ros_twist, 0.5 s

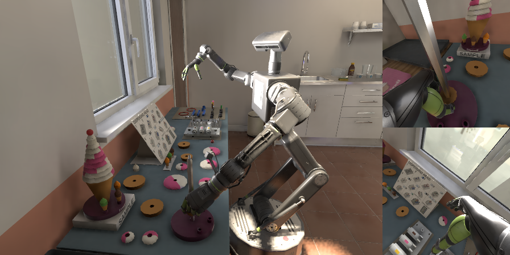R 472 -343 415, -1 18 -98, 100 10 1, 96, tips 15 -12 123, 21 106 124, 4 106 125, -13 107 122, -28 104 102. L 494 594 77, 24 -36 -90, -83 -55 0, 27, tips 14 -17 124, 15 -73 125, 6 -45 62, -10 -43 56, -22 -42 51. Base. Camera 474 1270 648, 1 -94 -35, -100 0 -4

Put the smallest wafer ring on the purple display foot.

right_twist: {linear: {x: -0.001, y: 0.001, z: -0.064}, angular: {x: 0.00, y: 0.00, z: 0.00}}
right_gripper: {position: 0.096}
right_thumb: {thumb_x: 0.000, thumb_y: 0.000, thumb_z: 0.000}
right_index: {index_x: 0.000, index_y: 0.000, index_z: 0.000}
right_middle: {middle_x: 0.000, middle_y: 0.000, middle_z: 0.000}
right_ring: {ring_x: 0.000, ring_y: 0.000, ring_z: 0.000}
right_little: {little_x: 0.000, little_y: 0.000, little_z: 0.000}
left_twist: {linear: {x: 0.000, y: 0.000, z: -0.063}, angular: {x: 0.00, y: 0.00, z: 0.00}}
left_gripper: {position: 0.012}
left_thumb: {thumb_x: 0.002, thumb_y: 0.002, thumb_z: 0.000}
left_index: {index_x: -0.002, index_y: -0.002, index_z: -0.001}
left_middle: {middle_x: 0.000, middle_y: 0.000, middle_z: 0.000}
left_ring: {ring_x: 0.000, ring_y: 0.000, ring_z: 0.000}
left_little: {little_x: 0.000, little_y: 0.000, little_z: 0.000}
cmd_vel: {linear: {x: 0.000, y: 0.000}, angular: {z: 0.000}}
